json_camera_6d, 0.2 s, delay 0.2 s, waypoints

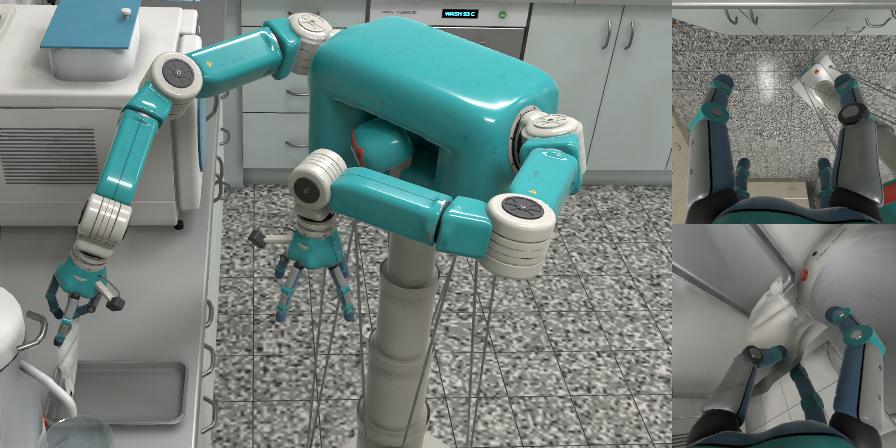R -458 153 1575, -43 75 50, -90 -32 -30, 0, tips 0 -5 122, 63 0 123, 0 8 123, -98 0 107. L -35 108 1455, -5 81 58, -75 -41 51, 126, tips 0 73 123, 73 0 123, 0 -73 123, -73 0 123. Camera 1263, 5 -81 -58
{"right": {"position": [-0.458, 0.153, 1.575], "rotation": [0.062, 0.578, -0.814, -0.898, -0.323, -0.298], "gripper": 0.000, "thumb": [0.000, -0.005, 0.122], "index": [0.063, 0.000, 0.123], "middle": [0.000, 0.008, 0.123], "ring": [-0.098, 0.000, 0.107]}, "left": {"position": [-0.035, 0.108, 1.455], "rotation": [-0.657, 0.416, -0.629, -0.753, -0.412, 0.513], "gripper": 0.126, "thumb": [0.000, 0.073, 0.123], "index": [0.073, 0.000, 0.123], "middle": [0.000, -0.073, 0.123], "ring": [-0.073, 0.000, 0.123]}}

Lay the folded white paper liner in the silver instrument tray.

{"right": {"position": [-0.456, 0.164, 1.584], "rotation": [0.063, 0.582, -0.811, -0.897, -0.324, -0.302], "gripper": 0.000, "thumb": [0.000, -0.003, 0.120], "index": [0.063, 0.000, 0.123], "middle": [0.000, 0.002, 0.120], "ring": [-0.098, 0.000, 0.106]}, "left": {"position": [-0.035, 0.108, 1.455], "rotation": [-0.657, 0.415, -0.630, -0.753, -0.413, 0.513], "gripper": 0.126, "thumb": [0.000, 0.073, 0.123], "index": [0.073, 0.000, 0.123], "middle": [0.000, -0.073, 0.123], "ring": [-0.073, 0.000, 0.123]}}
